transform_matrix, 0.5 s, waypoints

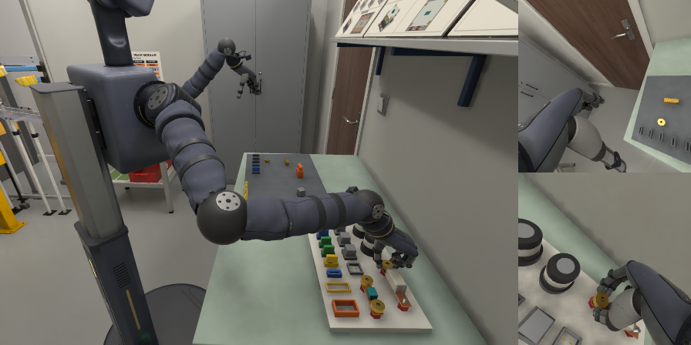R 337 -719 53, 0 0 -100, 76 -65 0, 23, tips 15 25 124, 24 64 125, 7 64 126, -10 40 66, -21 39 59. L 615 70 340, 0 0 -100, -100 0 0, 96, tips 15 12 123, 21 -106 124, 4 -106 125, -13 -107 122, -28 -104 102. Base. Camera -260 -823 572, 65 61 -45, 69 -73 0
right matrix: 0.650 0.760 0.004 0.337 0.760 -0.650 0.000 -0.719 0.003 0.003 -1.000 0.053; gripper: 0.023; thumb: 0.015 0.025 0.124; index: 0.024 0.064 0.125; middle: 0.007 0.064 0.126; ring: -0.010 0.040 0.066; little: -0.021 0.039 0.059
left matrix: 0.000 -1.000 -0.001 0.615 -1.000 0.000 0.000 0.070 0.000 0.001 -1.000 0.340; gripper: 0.096; thumb: 0.015 0.012 0.123; index: 0.021 -0.106 0.124; middle: 0.004 -0.106 0.125; ring: -0.013 -0.107 0.122; little: -0.028 -0.104 0.102
base: 0.000 0.000 0.000

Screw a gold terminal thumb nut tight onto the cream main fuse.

right matrix: 0.823 0.568 0.000 0.337 0.568 -0.823 -0.002 -0.718 -0.001 0.002 -1.000 0.053; gripper: 0.004; thumb: 0.017 0.047 0.118; index: 0.022 0.053 0.122; middle: 0.006 0.052 0.121; ring: -0.010 0.040 0.063; little: -0.021 0.039 0.057
left matrix: 0.000 -1.000 0.001 0.615 -1.000 0.000 0.000 0.070 0.000 -0.001 -1.000 0.340
